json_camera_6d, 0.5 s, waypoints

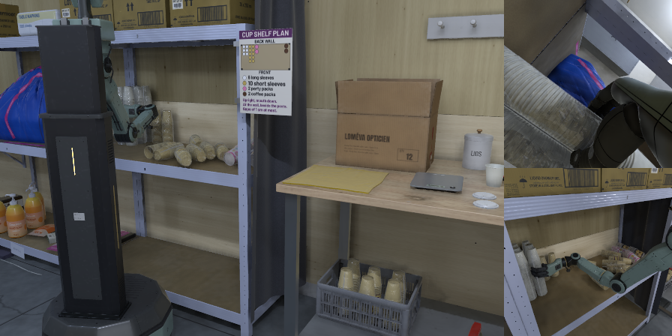R -751 -343 2734, -26 -23 94, -97 9 -24, 61, tips 19 16 149, 27 96 150, 5 97 150, -16 97 145. Base. Camera 1326, -1 -97 -23
{"arm": {"position": [-0.751, -0.343, 2.734], "rotation": [0.031, 0.970, 0.243, -0.966, 0.091, -0.242], "gripper": 0.061, "thumb": [0.019, 0.016, 0.149], "index": [0.027, 0.096, 0.150], "middle": [0.005, 0.097, 0.150], "ring": [-0.016, 0.097, 0.145]}, "base": [0.000, 0.000, 0.000]}

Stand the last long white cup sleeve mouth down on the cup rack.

{"arm": {"position": [-0.751, -0.344, 2.733], "rotation": [0.033, 0.969, 0.243, -0.966, 0.093, -0.242], "gripper": 0.087, "thumb": [0.009, -0.003, 0.147], "index": [0.027, 0.113, 0.149], "middle": [0.005, 0.111, 0.150], "ring": [-0.016, 0.114, 0.145]}, "base": [0.000, 0.000, 0.000]}
